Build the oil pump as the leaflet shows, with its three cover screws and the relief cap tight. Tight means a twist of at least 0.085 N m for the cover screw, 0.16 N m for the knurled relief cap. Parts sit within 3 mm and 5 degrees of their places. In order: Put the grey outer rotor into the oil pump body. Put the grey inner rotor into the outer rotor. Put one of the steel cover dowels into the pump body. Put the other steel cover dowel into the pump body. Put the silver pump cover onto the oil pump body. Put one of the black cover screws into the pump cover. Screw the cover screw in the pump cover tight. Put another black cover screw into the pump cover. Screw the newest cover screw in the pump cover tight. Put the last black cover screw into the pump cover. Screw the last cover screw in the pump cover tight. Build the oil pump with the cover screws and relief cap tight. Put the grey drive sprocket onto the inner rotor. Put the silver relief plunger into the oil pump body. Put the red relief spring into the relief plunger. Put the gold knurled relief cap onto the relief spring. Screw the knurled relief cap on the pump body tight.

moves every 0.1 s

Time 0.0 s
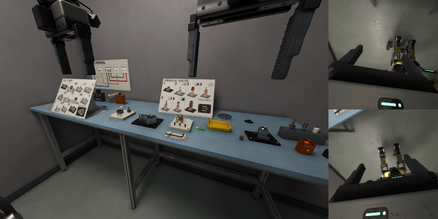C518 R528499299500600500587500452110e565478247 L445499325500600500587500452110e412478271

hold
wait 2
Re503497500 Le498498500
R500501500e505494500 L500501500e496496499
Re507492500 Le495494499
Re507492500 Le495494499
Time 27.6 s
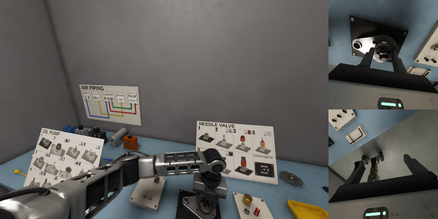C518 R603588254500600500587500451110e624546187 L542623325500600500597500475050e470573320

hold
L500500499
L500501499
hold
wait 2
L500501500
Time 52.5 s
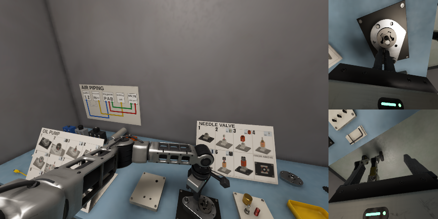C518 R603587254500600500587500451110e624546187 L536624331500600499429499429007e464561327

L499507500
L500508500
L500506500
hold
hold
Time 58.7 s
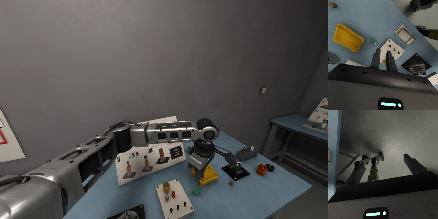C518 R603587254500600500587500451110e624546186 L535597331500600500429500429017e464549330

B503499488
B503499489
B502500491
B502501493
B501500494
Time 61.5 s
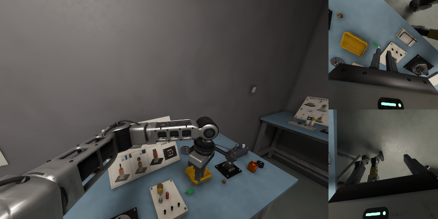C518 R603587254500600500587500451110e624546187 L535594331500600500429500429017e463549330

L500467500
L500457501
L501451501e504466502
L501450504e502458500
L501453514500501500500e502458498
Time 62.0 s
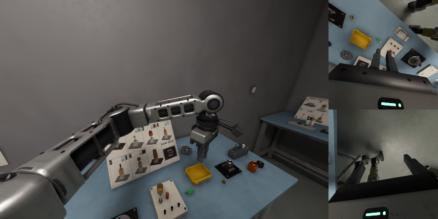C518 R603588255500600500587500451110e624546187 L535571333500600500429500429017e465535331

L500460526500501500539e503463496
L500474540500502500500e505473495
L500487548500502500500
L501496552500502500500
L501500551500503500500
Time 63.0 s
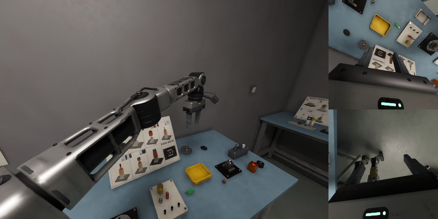C518 R603587254500600500587500451110e624546187 L535560373501600499425500434056e487522322

L500501510501501501500e540499474
Le527499480
Le510500492
L499502500500500500500e502501498
Le501501499
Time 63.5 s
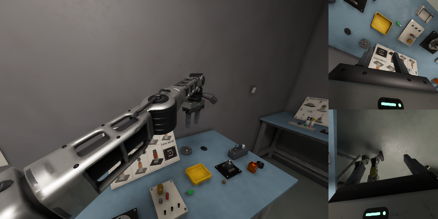C518 R603588254500600500587500451110e624546187 L535561375500600499424500435056e498521315

hold
hold
hold
L499501501
R500500499 L499500501 B500500498
R500500498 Le489500508 B500500496
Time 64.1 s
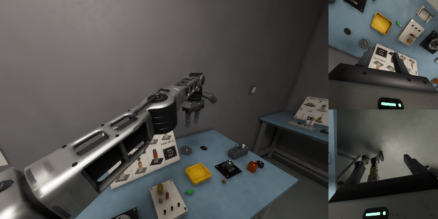C518 R603588254500600500587500451110e624546187 L535561375500600500424500435056e498522315

R501500498500501500500 Le494500504
L499500501
R500500501500500500500 L499500501500499500500
R499500502 Le504500497
L498500501
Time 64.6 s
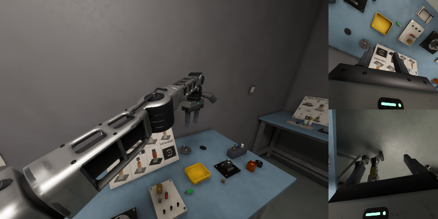C518 R603587254500600500587500451110e624546187 L534561376500600500425500434056e497521316

L499500500
hold
hold
hold
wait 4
L499500501500501500500e479497513
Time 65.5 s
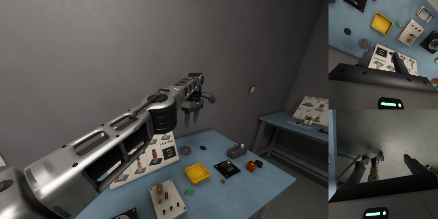C518 R603588254500600500587500451110e624546187 L534561376500600500425500434056e498522315

L497500497500502500500e457489525
L493502492499502500500
L494500490500502499500
L495499491500503499500
L491500486500506500500
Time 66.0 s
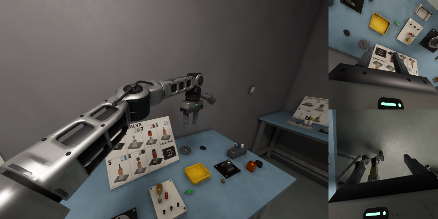C518 R603588254500600500587500451110e624546187 L532561373500600500422500437056e479517324

L486500480500508500500e463489508
L485499479500508500500e465489505
L487500482499507500500e474493503
L493501489499505500500
L497500496
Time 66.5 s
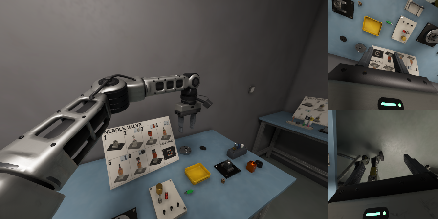C518 R603588254500600500587500451110e624546187 L526561364500600500415500448056e464513327

hold
hold
hold
L499501500 B500500499
R500500499 L498501501 B500500497
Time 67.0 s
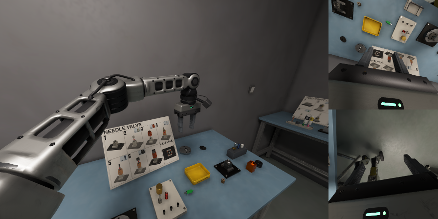C518 R603588254500600500587500451110e624546187 L525561363500600500414500448056e464513327

R501500498500501500500 L497500501500499500500 B500500495
R501500497 L497500501 B500500492
R501500496500501500500 L495500501500499500500 B500500490
R502500495500501500500 L493500501500498500500 B500500488
R501500496500501500500 L490499502500498500500 B500500486
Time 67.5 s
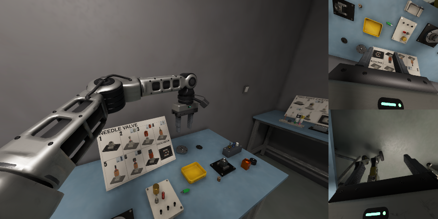C518 R604588252500600500586500449110e624545185 L523561364500600500416500446056e461513327

R501500497500501500500 L489500502500498500500 B500500484
R501500497 L487500503500497500500 B500500482
R501500496500501500500 L485500502500497500500 B500500480
R501500497 L483500502500497500500 B500500479
R501500497 L481500502500496500500 B500500478
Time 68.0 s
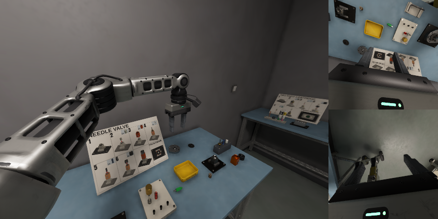C518 R604588251500600500585500448110e624544183 L515561365500600500419500442056e453513327

R501500498500501500500 L479500503500496500500 B500500477
R500500498 L478500503500496500500 B500500477
L478500502500496501500 B500500476
R500500499 L477500502500495501500e482497497 B500500476
L477500501500495500500 B500500476
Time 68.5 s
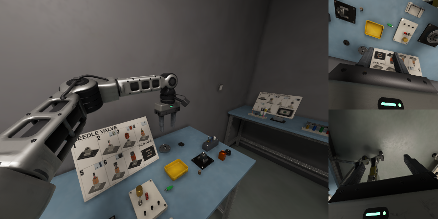C518 R604588250500600500585500447110e623543182 L503561366500600500424500435056e443513326

L476499500500495500500 B500500477
L476500500499496500500 B500500477
R500500501 L477500501499496500500 B500500478
L478500500500496500500 B500500479
R500500502 L478500499500495500500 B500500480
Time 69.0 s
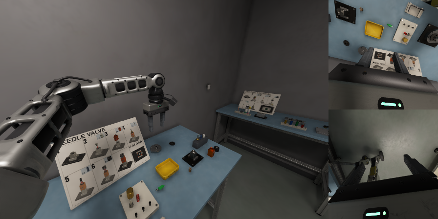C518 R604588250500600500585500447110e623543182 L490561366500600500429500429056e432514324

R500500502500499500500 L478500499500496500500 B500500482
R499500502 L480500499500496500500 B500500484
R499500503 L482500499500496500500 B500500485
R499500503500499500500 L484500498500497500500 B500500487
R499500503 L485500499500498500500e489499495 B500500490
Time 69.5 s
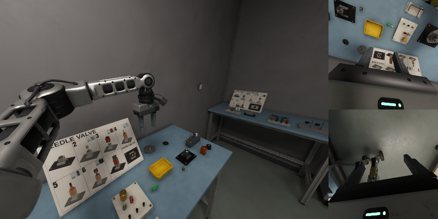C518 R604588252500600500586500448110e623544183 L481561365500600500434500425056e424516321

R499500504500499500500 L487500499500498500500 B500500492
R499500504500499500500 L489500499500497500500 B500500494
R499500504500499500500 L491500499
R499500504500499500500 L492500498 B500500499
R499500504 L491500497500499500500 B502500498
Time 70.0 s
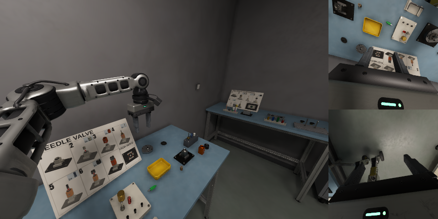C518 R603588254500600500587500450110e624546186 L475561364500600500437500423056e420516319

R499500501 L492500496500498500500 B504500496
R501500499 L492500494 B506500494
R501500497 L491500492 B509500491
R501500496500501500500 L489500490500499500500 B511500489
R501500497 L487500489499498501500 B512500488
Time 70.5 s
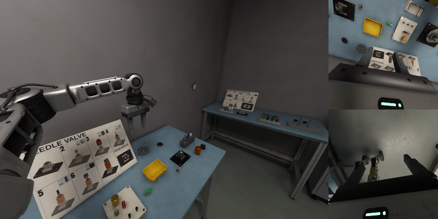C518 R603588253500600500586500449110e624545185 L470561360500600500439500421056e414518316

R501500498500501500500 L484500487499498501500 B513500487
R501500497 L481500485500498500500 B515500485
R501500497 L480500484500497500500 B516500484
L480500484500497500500 B516499484
L479500483500497500500 B516499485
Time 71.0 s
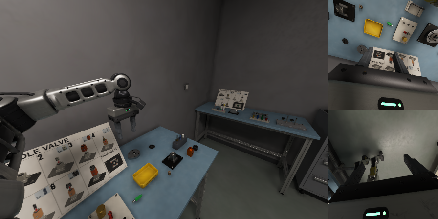C518 R604588252500600500586500449110e623544183 L460561352500600500443500418056e404523309

L479500482500497500500 B515500485
L479500483499497500500 B514500485
L479500485499497500500 B513500486
R499500501 L482500486500498500500 B512500488
R499500502 L484500487500498500500 B511500490
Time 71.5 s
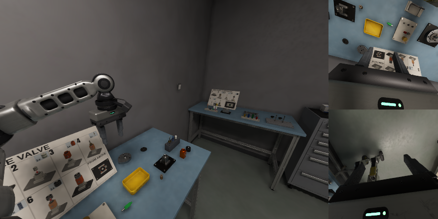C518 R603588252500600500586500449110e623544183 L449561343500600501447501415056e395530301

R499500503 L485500489500498500500 B509500491
R500500503 L488500491499498501500 B507500493
R499500503500499500500 L491500493499498501500
R499500503 L493500496500498500500 B502500499
R499499503500499500500 L495500497
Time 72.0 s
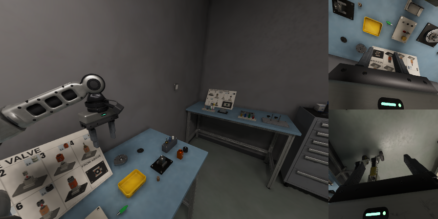C518 R603588254500600500586500450110e624546185 L444561340500600500450500413056e393534298

R499500503500499500500 L497500498
R500500502
R500500501 L498500500
L499500500
hold
hold
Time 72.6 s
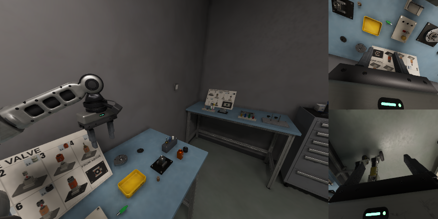C518 R603588254500600500587500450110e624546187 L443561339500600500450500413056e392535297

L500500500 B504500497
B515500487
B531499473
B542499464
R502502501 L503501503 B543499463
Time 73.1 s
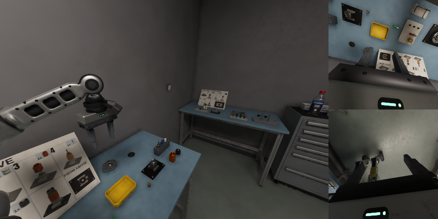C518 R603588254500600500587500450110e624546187 L443561339500600500450500413056e392535297

B534499471
R499499498 B517499485
R499499499 L498499497
hold
hold
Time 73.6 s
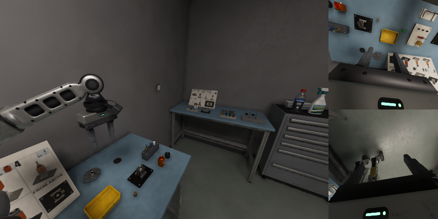C518 R603588255500600500587500450110e624546187 L443561339500600500450500413056e392535298

hold
hold
hold
L491500505
L482500511
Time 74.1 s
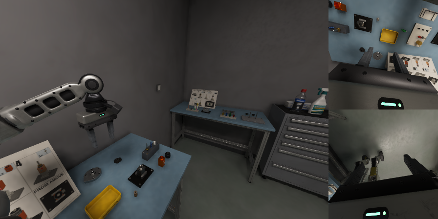C518 R603588254500600500587500450110e624546187 L442561340500600500450500413056e392535297

L470500518
L462500522
L457501525
L455500527
L455499528
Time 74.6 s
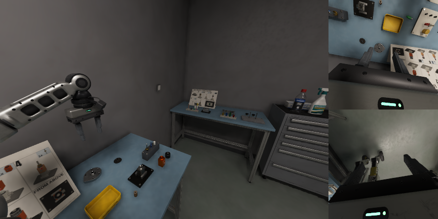C518 R603588254500600500587501450110e624546187 L422561351501600500450500413056e390537295

L455500527
L457500526
L460500524
L469500519
L480500514501501501500
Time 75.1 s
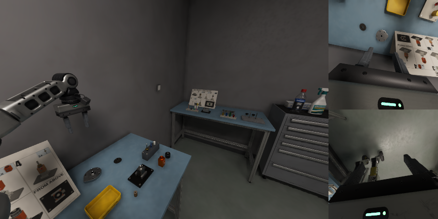C518 R603588254500600500587500450110e624546187 L401561364501600499450500413056e393534298

L490500508
hold
hold
hold
L500509501500500500486
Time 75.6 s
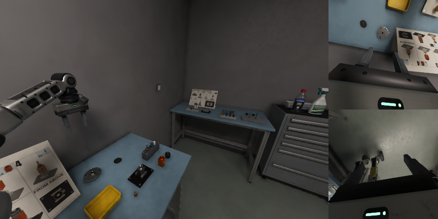C518 R603588254500600500587500450110e624546187 L398561366500600500449500414056e393534299

L501520502
L501532502
L501539502
L501541502
L501539502
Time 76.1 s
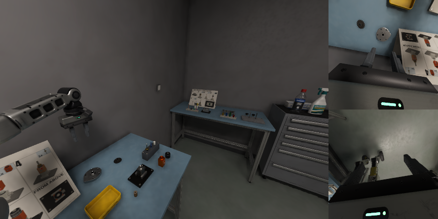C518 R603588254500600500587500450110e624546187 L399578367500600500449500414042e391537296

L500536501500500500500
L500534500
L500533500
L501532501
L501532501
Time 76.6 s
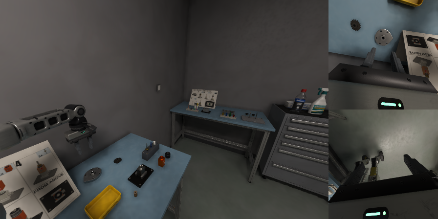C518 R603588254500600500587500450110e624546187 L399596367500600500449500414042e391538295

L501532500
L500532500
L499532501
L499532500
L500530500
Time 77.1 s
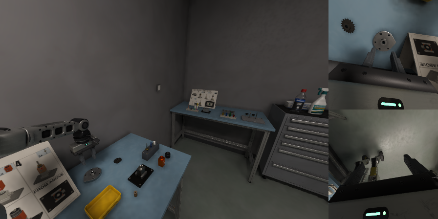C518 R603588254500600500587500450110e624546187 L399614367500600500449500414042e393539298

L501526500
L501521500
L500512499
hold
hold
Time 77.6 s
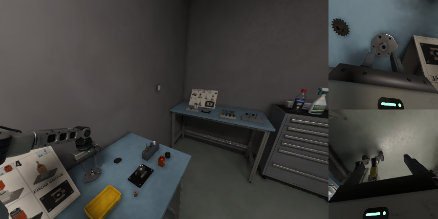C518 R603588254500600500587500450110e624546187 L399623367500600500449500414042e394539301

hold
L500506501
L500513500500501500500
L501519500
L501520500500501500500
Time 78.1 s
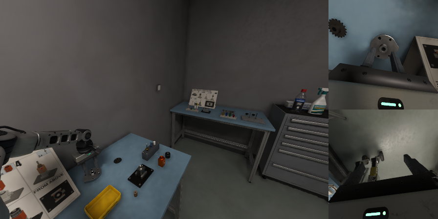C518 R603588254500600500587500450110e624546187 L399627367500600500448500414042e396540303

L500517500
L500513499
L500507500
L500503500
hold
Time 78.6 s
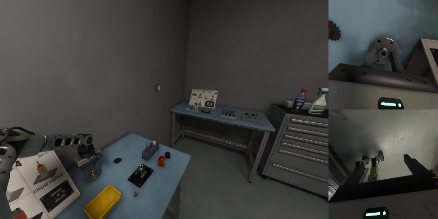C518 R603588254500600500587500450110e624546187 L399633367500600500448500415042e398542305

hold
L500500500500500500460
L500500500500500500460
L500500500500500500473
hold
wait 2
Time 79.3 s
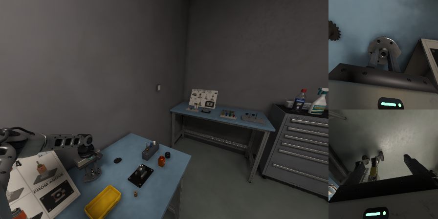C518 R603588254500600500587500450110e624546187 L399633367500600500448500415026e398542305

L500490500
L500479500
L500465501
L500454501
L500448500
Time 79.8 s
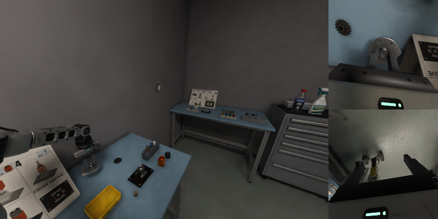C518 R603588254500600500587500450110e624546187 L399617367500600500448500415026e394539300

L501447499
L501447499
L500447500
L500447500
L500447500
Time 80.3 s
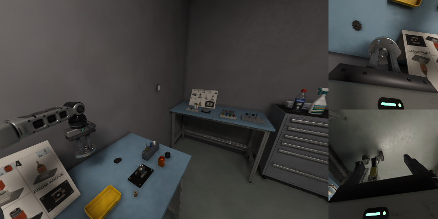C518 R603588254500600500587500450110e624546187 L399589367500600500448500415026e391538295

L500447500
L501447499
L506451496
L514458492
L528480485
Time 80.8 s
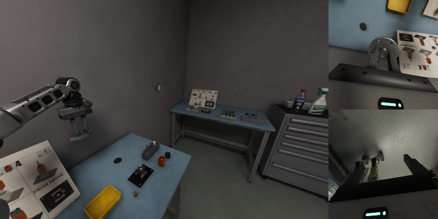C518 R603588254500600500587500450110e624546187 L402565365500600500448500415026e393535298

L539503479
L544515475
L545516475
L546516476
L546517476
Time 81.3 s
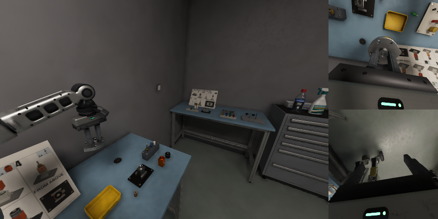C518 R603588254500600500587500450110e624546187 L426571352499600500448500415026e390537294

L545517475
L545516475
L546516475
L546517475
L545517475
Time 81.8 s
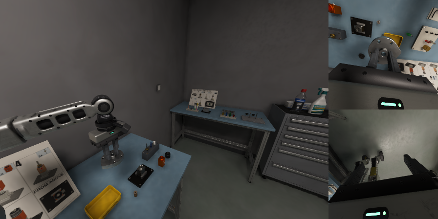C518 R603588254500600500587500450110e624546187 L450580339499600500448500415026e392536297

Re501500500 L545516476e514494519
L544515477e517492521
L540513479e519492522
L531511482e517493518
L521507487e513496513
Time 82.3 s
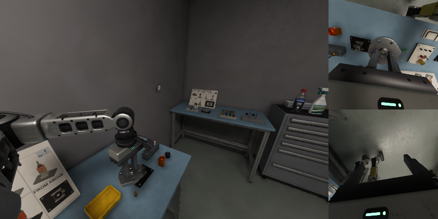C518 R603588254500600500587500450110e624546187 L469586329499600500448500415026e400533308

L510503494
hold
L500499500
hold
B499500501
B497500506
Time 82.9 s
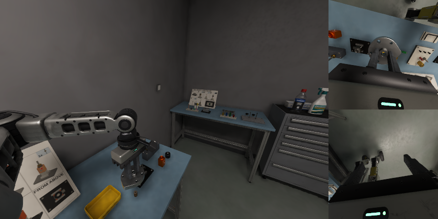C518 R603588254500600500587500450110e624546187 L472587328500600500448500415026e402533309

B492500516
B485500528
B479499539
R499499500 B474499549
L499499499 B469498558
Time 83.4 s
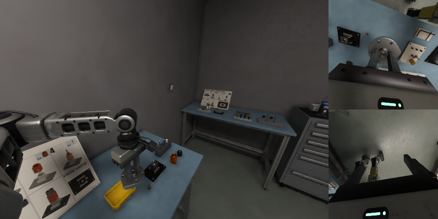C518 R603588255500600500587500450110e624546187 L472587328500600500448500415026e402533309

B465498566
B462498572
B460497576
B459497578
R500500500 B459497579
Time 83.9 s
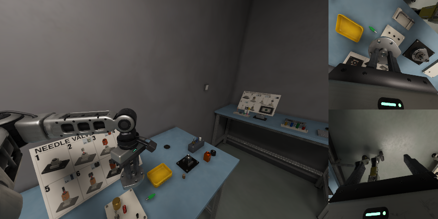C518 R603588255500600500587500450110e624546187 L472587328500600500448500415026e402533309

B459497578
B460497576
B463497571
B466498565
B470498558
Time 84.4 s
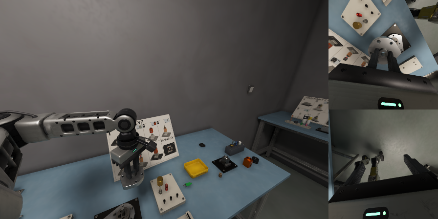C518 R603588255500600500587500450110e624547187 L472587328500600500448500415026e402533309

B475499549
B480499538
R501501500 B486500527
R501501499 L501500501 B492500516
L502500501 B497500508
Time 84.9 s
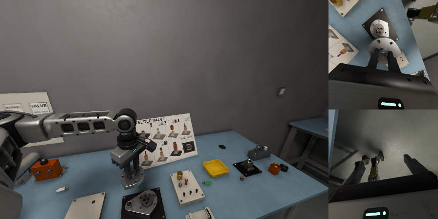C518 R603588255500600500587500450110e624546187 L472587328500600500448500415026e402533309

B499500511
B500500524
L498499500 B500500540
B499500553
R499500501 B498500563
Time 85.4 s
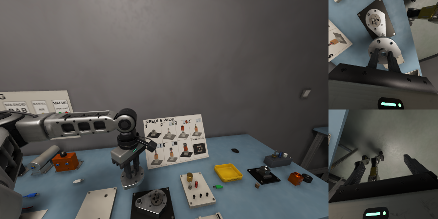C518 R603588255500600500587500450110e624546187 L472587328500600500448500415026e402533309

B498500569
L499500499 B498500573
B499500574
B499500572
B499500566
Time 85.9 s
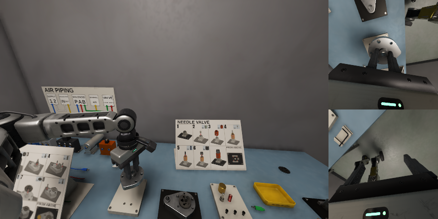C518 R603588255500600500587500450110e624547187 L471587328500600500448500415026e402533309

L501499500 B499500557
B499500546
B499500532
R501500499 L501499500 B500500517
hold
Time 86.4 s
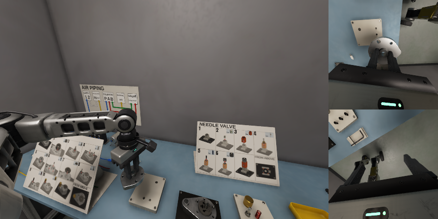C518 R603588255500600500587500450110e624546187 L472587328500600500448500415026e402533309

R501500499
hold
hold
hold
hold
